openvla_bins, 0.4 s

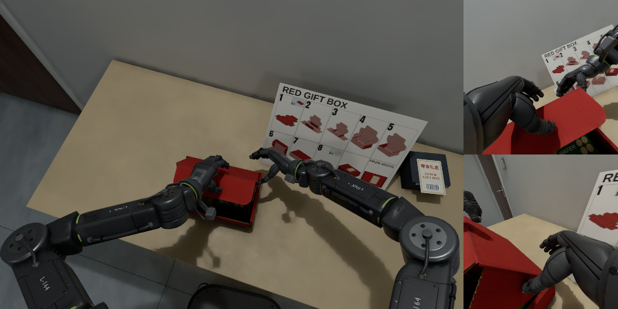R 75 44 945, -72 41 55, -22 -90 38, 72, tips 13 -3 105, 17 81 105, 3 82 105, -11 82 103, -23 82 89. L -26 62 846, 43 21 88, -23 97 -12, 50, tips 12 -8 104, 18 -71 106, 3 -71 105, -11 -71 102, -23 -72 92. Base. Camera 1027, 0 -39 -92

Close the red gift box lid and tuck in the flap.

127 136 137 128 127 125 220 128 128 128 128 128 128 128 128 128 128 128 128 128 128 128 126 140 134 133 128 128 161 128 128 128 128 128 128 128 128 128 128 128 128 128 128 128 128 128 128
